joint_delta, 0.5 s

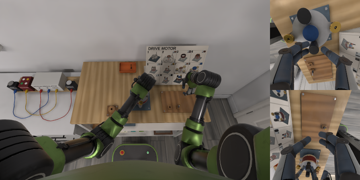R joints 18 -2 121 19 -83 153, 477 -313 1041, 0 0 -100, -98 -22 0, 20, tips 0 -19 145, 12 18 146, -12 18 147. L joints -39 10 98 -14 -71 -159, 491 -77 993, -1 0 -100, 95 -31 -1, 31, tips 0 25 145, 12 -23 146, -12 -23 147. Torso joints 769. Base. Head 0 62. Camera 98 -1 1755, 47 0 -88, 0 -100 0

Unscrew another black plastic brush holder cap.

R500500500500500500499t500500500i500500500m500501500 L500500500500500500489t500494500i500503501m500509500 B500500500
